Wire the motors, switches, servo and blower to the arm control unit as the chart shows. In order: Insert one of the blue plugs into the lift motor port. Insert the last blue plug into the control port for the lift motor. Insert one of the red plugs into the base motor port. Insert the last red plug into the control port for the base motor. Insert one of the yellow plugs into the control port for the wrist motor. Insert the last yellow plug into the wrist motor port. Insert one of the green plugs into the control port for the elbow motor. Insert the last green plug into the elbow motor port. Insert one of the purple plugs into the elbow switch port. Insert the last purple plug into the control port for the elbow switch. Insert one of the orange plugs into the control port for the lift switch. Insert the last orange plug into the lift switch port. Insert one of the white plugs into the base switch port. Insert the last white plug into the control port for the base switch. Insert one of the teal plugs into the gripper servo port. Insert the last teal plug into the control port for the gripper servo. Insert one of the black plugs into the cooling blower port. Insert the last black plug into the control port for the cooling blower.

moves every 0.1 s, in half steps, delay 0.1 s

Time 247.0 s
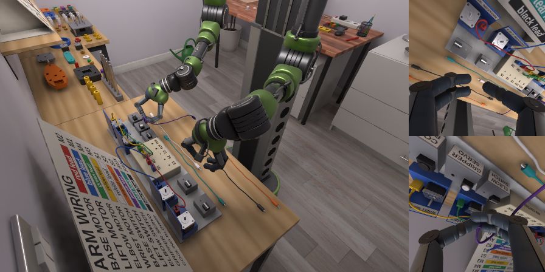C544 R445654426457568441590527465000t500495627i512500627m488513632e514585526 L502631360485598509411482541017t500518630i512483630m488484630e572586421

R499528496498500499500
R501516502t500511492i500496497m500485492
R501506502t500507495i500498499m500488494
Rt500506497i500499500m500490495
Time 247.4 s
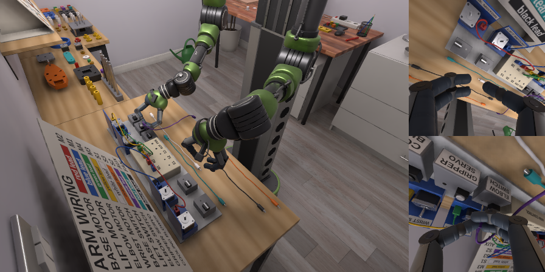C544 R444658426457567440590526465000t500495628i512500627m488513632e513585524 L502631360485598509411482541017t500518630i512483630m488484630e572586421

Ri500499500
hold
hold
hold
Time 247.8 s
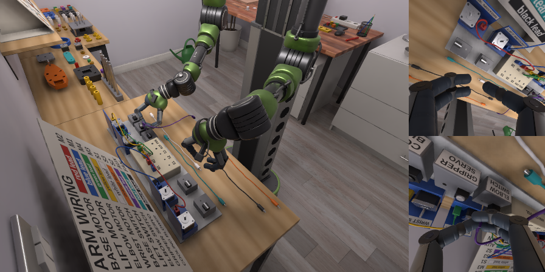C544 R444658426457567440590526465000t500494628i512501628m488513632e513585524 L502631360485598509411482541017t500518630i512483630m488484630e572586421

hold
R501502502501500498500
R499504502503500495500
R496506501503500495500
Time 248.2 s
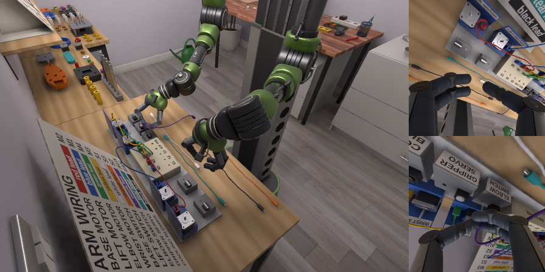C544 R444658426458569441590525465000t500494628i512501628m488513632e513585524 L502631360485598509411482541017t500518630i512483630m488484630e572586421

R496506501503500495500
R499506502503500495500
R501506502
R502506501
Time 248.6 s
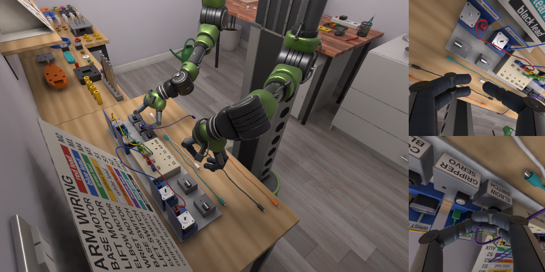C544 R444659426460571441591523466000t500495628i512501628m488513632e513585523 L502631360485598509411482541017t500518630i512483630m488484630e572586421

hold
R501504502
R501504502
R501504502
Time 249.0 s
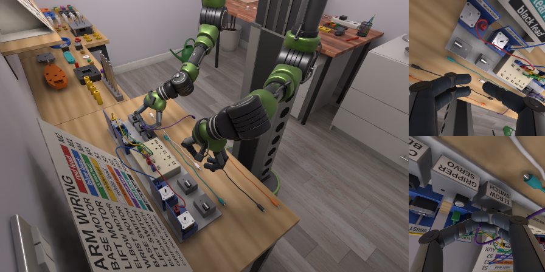C544 R444660426460571441591523466000t500495628i512501628m488513632e513585523 L502631360485598509411482541017t500518630i512483630m488484630e572586421

R501506504t500507496m500489495
R501508504t500508495i500496498m500488494
R501508504t500510493i500495497m500487493
R501500502t500512492i500494496m500485492
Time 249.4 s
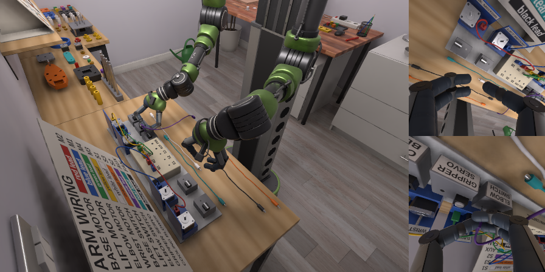C544 R444660426460570441591523466000t500495628i512500628m488513632e513585522 L502631360485598509411482541017t500518630i512483630m488484630e572586421

Rt500513490i500493495m500484491
hold
Ri500494496
hold
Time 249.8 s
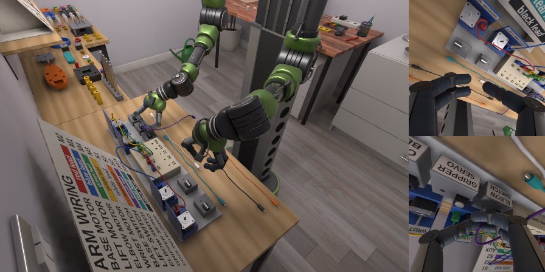C544 R444660426460571441591523466000t500495628i512499627m488513632e513585522 L502631360485598509411482541017t500518630i512483630m488484630e572586421

hold
R503500503t500513490i500494496
R504500507495500506500t500514489i500493495m500482489
R505502509490502509500
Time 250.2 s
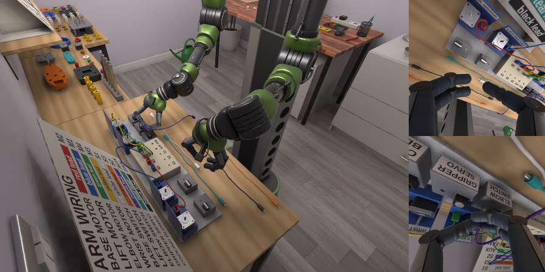C544 R444660426460570441591523465000t500495628i512499627m488513632e513585523 L502631360485598509411482541017t500518630i512483630m488484630e572586421

R504504507m500482490
R504508505495500504500
R503512503
R501514504
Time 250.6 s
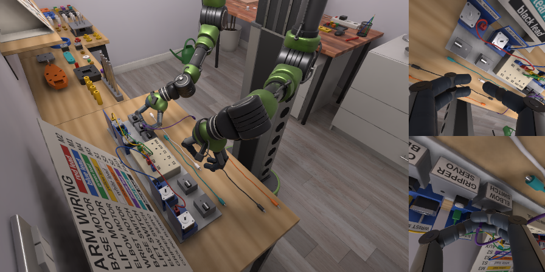C544 R444660426457566438590525464000t500495628i512499627m488513632e513585523 L502631360485598509411482541017t500518630i512483630m488484630e572586421

R502518506
R502520506504500499500
R502522508510500493500
R503524510519500486500
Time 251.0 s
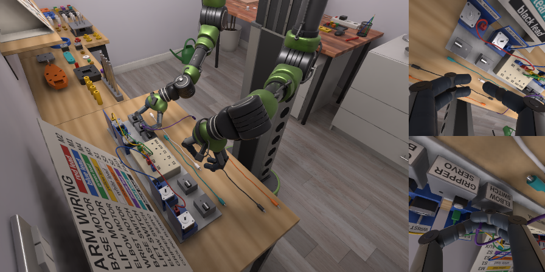C544 R444661426458568440590524464000t500495627i512499627m488512632e513585522 L502631360485598509411482541017t500518630i512483630m488484630e572586421

R503524510521500485500
R505526509519500488500
R505522511512500492500
hold
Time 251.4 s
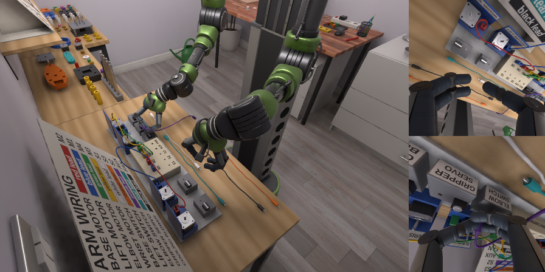C544 R444663425463575446592521466000t500494627i512499627m488512631e512585520 L502631360485598509411482541017t500518630i512483630m488484630e572586421

R506518513
hold
hold
R504512511
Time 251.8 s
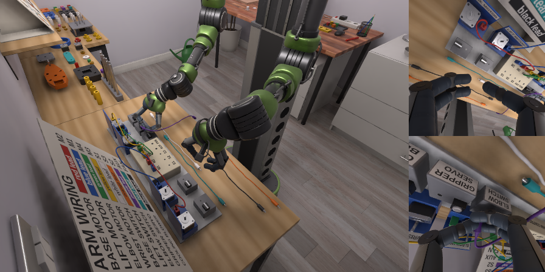C544 R444663426463576446592521466000t500494627i512499627m488512631e512585520 L502631360485598509411482541017t500518630i512483630m488484630e572586421

R502508508
R502508508
hold
R502514508
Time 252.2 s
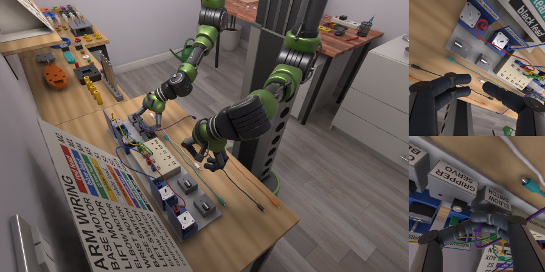C544 R444663426463576447592521466000t500495627i512499627m488512632e512585520 L502631360485598509411482541017t500518630i512483630m488484630e572586421

R502520508
R502524508
R503524510
hold
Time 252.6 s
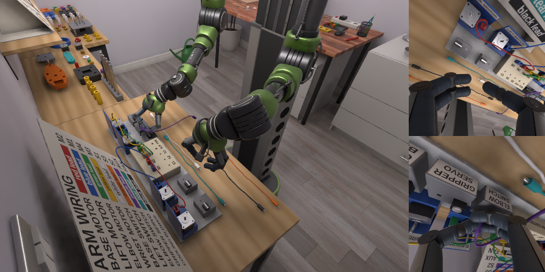C544 R443663425463576446592521466000t500494627i512499627m488512631e511585519 L502631360485598509411482541017t500518630i512483630m488484630e572586421

hold
hold
hold
R505508509
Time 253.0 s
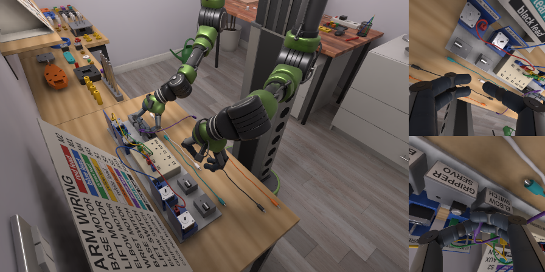C544 R444664425463576446592521466000t500494627i512498627m488512631e511586519 L502631360485598509411482541017t500518630i512483630m488484630e572586421

R502504506
R501502504
R501504504
R501510504
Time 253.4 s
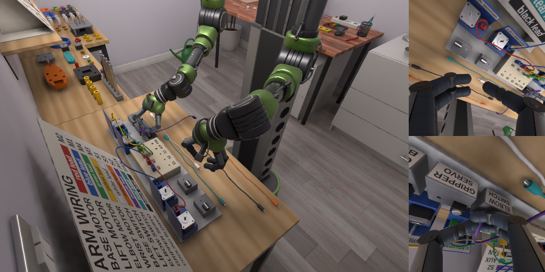C544 R444664425464577447592521467000t500495627i512498627m488512631e512586519 L502631360485598509411482541017t500518630i512483630m488484630e572586421

R501516504
R501520504
R502520506
hold
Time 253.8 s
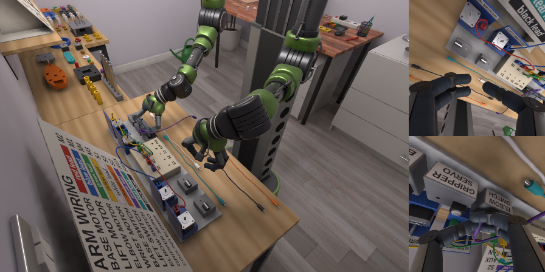C544 R443664425464576446592520467000t500494627i512498626m488512631e511585519 L503631360485598509411482541017t500518630i512483630m488484630e572586421

hold
R502510506
R504502505501500502500t500514490i500495497m500484491
R503500503t500509494i500500499m500489494
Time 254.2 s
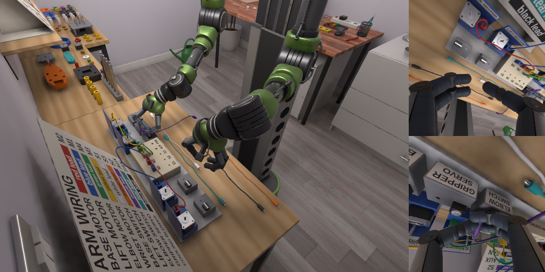C544 R444664425464576447592521467000t500494627i512498627m488512631e511586519 L502631360485598509411482541017t500518630i512483630m488484630e572586421

R503500503t500497499i500510502m500497497
Rt500489502i500512503m500503499
Rt500488502i500513503m500504499
Rt500489503i500514504m500505500
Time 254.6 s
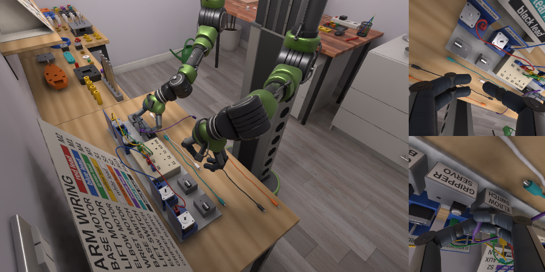C544 R444664426463576447592521467006t500486628i512506627m488514631e512586520 L502631360485598509411482541017t500518630i512483630m488484630e572586421

Rt500496501i500514504
Ri500512504m500501500
R501502502t500501500i500511503
R503496503506500500500
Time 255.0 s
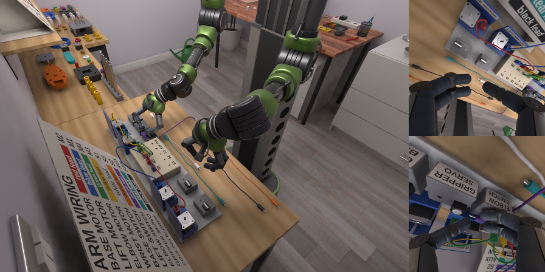C544 R443664426464576447592521467016t500482629i512515629m488516631e512585520 L502631360485598509411482541017t500518630i512483630m488484630e572586421

R506490505515498500500i500509503
R506484506519498500500i500507503
R506480506521498500500i500503502
R506484505515498500500i500496500
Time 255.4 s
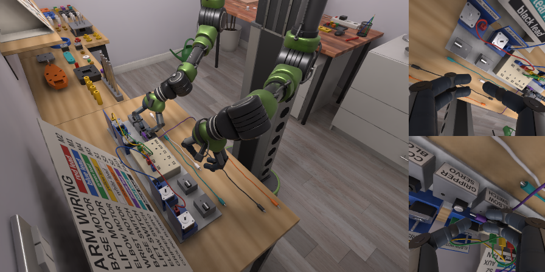C544 R445661427464582455592524470020t500483629i512523632m488516631e511586520 L502631360485598509411482541017t500518630i512483630m488484630e572586421

Ri500494499
Ri500494498
Rt500504500i500495498m500496500
Rt500505500i500494499m500495500
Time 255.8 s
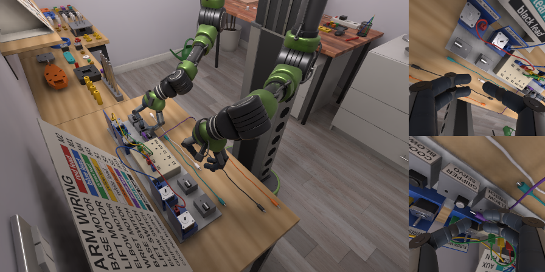C544 R445661427465583457593524471014t500484629i512516631m488515631e511586520 L502631360485598509411482541017t500518630i512483630m488484630e572586421

Rt500505500i500495500m500495500
Rt500505500i500495500m500495500
Rt500505500i500495500m500495500
Rt500505500i500495500m500495500
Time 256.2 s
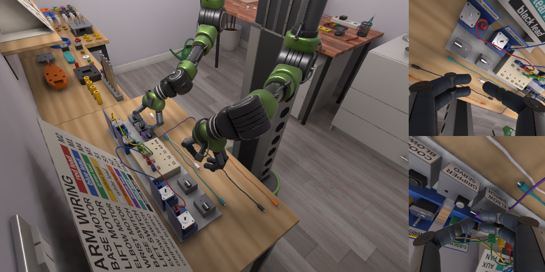C544 R445661427465583457593524471002t500490629i512510631m488509631e511585520 L502631360485598509411482541017t500518630i512483630m488484630e572586421

Rt500505500i500495500m500495500
Ri500495500m500496500
Rt500502499i500498499m500498499
Rt500507495i500495497m500494497
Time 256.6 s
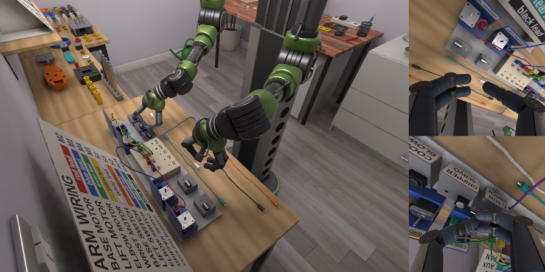C544 R445661427465583457593524471000t500494629i512506630m488505630e511585520 L502631360485598509411482541017t500518630i512483630m488484630e572586421

Rt500513491i500491494m500490494
R501502502t500515488i500488492m500488492
R501504502t500510493i500492496m500492495
R501508502t500503499i500497500m500496499
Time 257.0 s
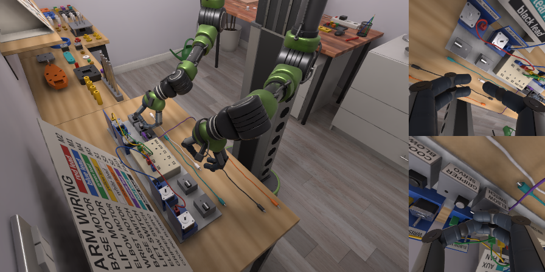C544 R445661427465583457593524471000t500499626i512503628m488502629e511586519 L502631360485598509411482541017t500518630i512483630m488484630e572586421

R501508502t500499501i500500501m500500501
R501508502t500496502i500502501m500502501
R501508502t500497501i500502501
R501508502
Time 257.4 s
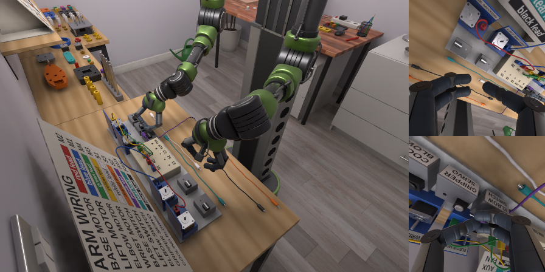C544 R445663427465583457593524471000t500496628i512505630m488504630e511586519 L502631360485598509411482541017t500518630i512483630m488484630e572586421

R502508501t500500499i500499500m500499500
Rt500501500i500499500
hold
hold
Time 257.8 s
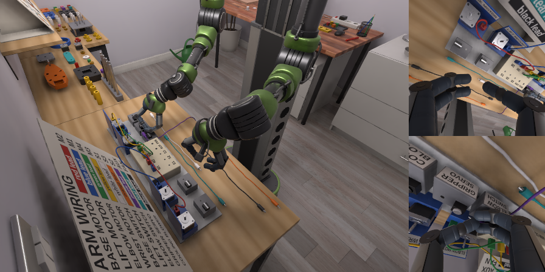C544 R445664427465583457593524471000t500495628i512504630m488504631e511586518 L502631360485598509411482541017t500518630i512483630m488484630e572586421

hold
R501500502t500499500
hold
R499504502t500499500
Rt500501500
R501504502i500499499
hold
hold
Rt500501500m500499499
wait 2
R501504504
R501506504
R501508504
R501510504
Ri500500501
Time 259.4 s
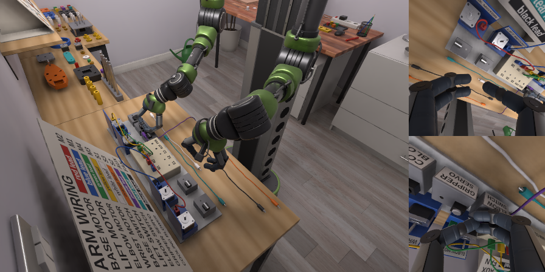C544 R445664427465583456593524471000t500496628i512503629m488504630e511586518 L502631360485598509411482541017t500518630i512483630m488484630e572586421

hold
hold
Rt500500499i500501501
Rt500500499
Rt500500499
Rt500501500
R501510504
R501512504
R501514504
R500516506
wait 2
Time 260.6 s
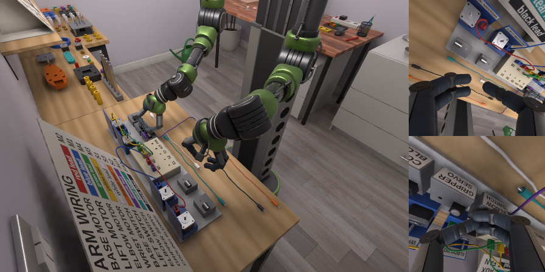C544 R445664426466583456593523471000t500495628i512502628m488504630e511586518 L503631360485598509411482541017t500518630i512483630m488484630e572586421

hold
Rt500500499
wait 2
R502516506i500503502
R502518506
R502520506i500503502
R502520506
Rm500499500
R500520506
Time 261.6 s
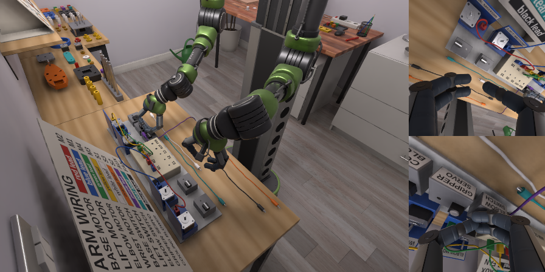C544 R445665426466583456593523471000t500494628i512501627m488503630e510586517 L503631360485598509411482541017t500518630i512483630m488484630e572586421

Rt500500501i500505503
Rt500500501
Rt500499500
R500516506
R502504506501500502500
R506490505500500500500
R513480509498504499500
R525472513494510495500i500504502
